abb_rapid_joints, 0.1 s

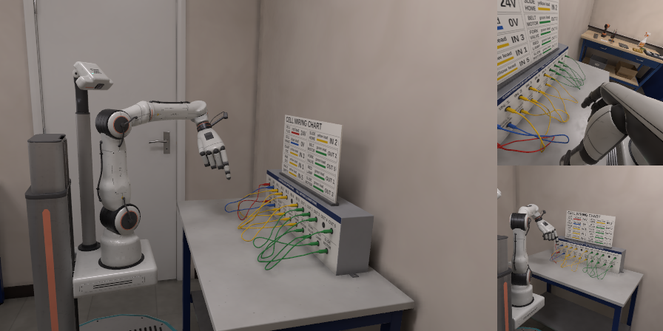R joints -29 -8 99 -76 117 93, 499 70 237, 35 4 -94, -12 -99 -9, 84, tips 21 -6 177, 21 138 178, 9 62 106, -14 57 94, -31 56 84. Torso joints 283. Base. Camera 16 -1390 573, 37 91 -20, 93 -37 4
MoveAbsJ [-29.2,-8.5,98.7,-75.6,117.4,92.7], vmax, fine, tool0;
g_MoveTo 84.4;
Set_thumb [21.4,-5.8,176.7];
Set_index [21.2,138.1,178.2];
Set_middle [9.2,61.7,105.6];
Set_ring [-13.9,57.4,93.8];
Set_little [-30.5,55.9,84.1];
Set_torso [283.5];
Set_base [0.0,0.0,0.0];

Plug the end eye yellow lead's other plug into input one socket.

Stop;
